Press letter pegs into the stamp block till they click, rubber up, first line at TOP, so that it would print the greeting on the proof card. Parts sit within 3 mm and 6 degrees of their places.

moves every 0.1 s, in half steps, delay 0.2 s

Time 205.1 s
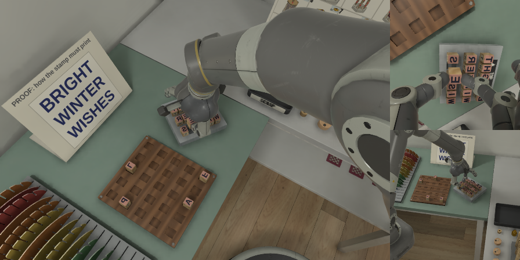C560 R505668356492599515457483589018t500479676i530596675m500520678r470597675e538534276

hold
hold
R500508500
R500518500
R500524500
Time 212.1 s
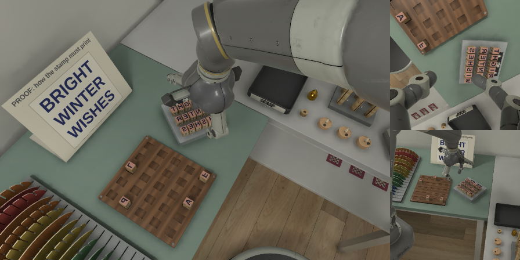C560 R511644343497600506457493590060t500457676i530624657m500540678r470625657e549522263

hold
hold
hold
hold
hold
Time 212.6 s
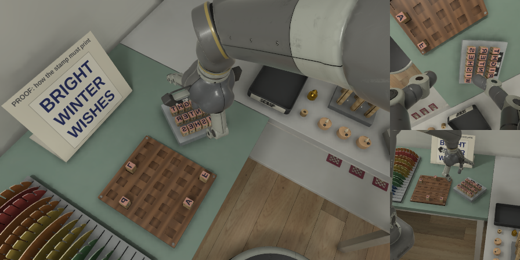C560 R511644343497600506457493590060t500457676i530624657m500540678r470625657e549522263

done
